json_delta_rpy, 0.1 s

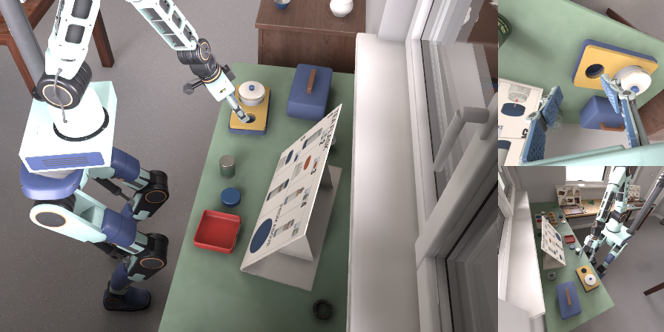R 469 85 127, 40 14 -91, -34 94 0, 70. Base. Camera 400 -955 1152, 6 62 -78, 99 -10 0

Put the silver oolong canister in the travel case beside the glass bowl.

{"arm": {"position": {"x": -7.8, "y": -20.1, "z": -2.3}, "rotation": {"roll": -0.1, "pitch": 0.4, "yaw": -0.8}}}
